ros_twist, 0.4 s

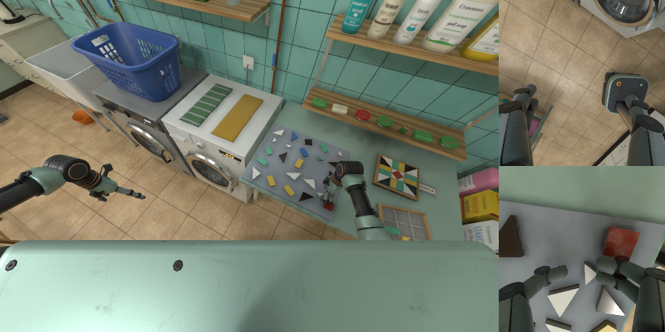R 414 -369 25, 0 0 -100, -96 29 0, 36, tips 0 -27 130, 12 26 131, -12 26 131. L 346 512 157, 0 0 -100, 0 -100 0, 126, tips 0 75 145, 12 -74 147, -12 -74 147. Base. Camera 119 1 801, 50 0 -87, 0 -100 0

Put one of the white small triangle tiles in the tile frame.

right_twist: {linear: {x: 0.005, y: 0.002, z: 0.001}, angular: {x: 0.00, y: 0.00, z: 0.00}}
right_gripper: {position: 0.037}
right_thumb: {thumb_x: 0.000, thumb_y: 0.000, thumb_z: 0.000}
right_index: {index_x: 0.000, index_y: 0.000, index_z: 0.000}
right_middle: {middle_x: 0.000, middle_y: 0.000, middle_z: 0.000}
left_twist: {linear: {x: 0.000, y: 0.000, z: 0.000}, angular: {x: 0.00, y: 0.00, z: 0.00}}
left_gripper: {position: 0.126}
left_thumb: {thumb_x: 0.000, thumb_y: 0.000, thumb_z: 0.000}
left_index: {index_x: 0.000, index_y: 0.000, index_z: 0.000}
left_middle: {middle_x: 0.000, middle_y: 0.000, middle_z: 0.000}
cmd_vel: {linear: {x: 0.000, y: 0.000}, angular: {z: 0.000}}
